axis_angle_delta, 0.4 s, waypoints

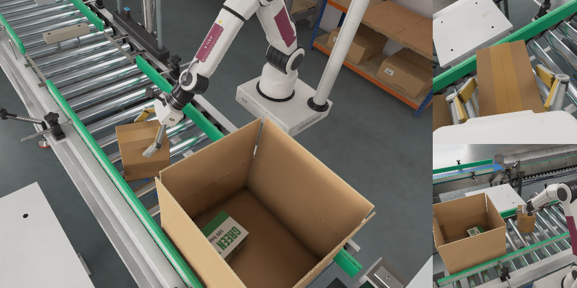R 655 -34 150, 61 -22 -76, -34 -94 0, 144. Camera 996 681 1001, -47 -48 -74, -78 62 9

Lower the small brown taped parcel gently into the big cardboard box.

position: 0.1 0.0 -0.3; rotation: -0.05 0.79 -0.61 0.5; gripper: 11.2
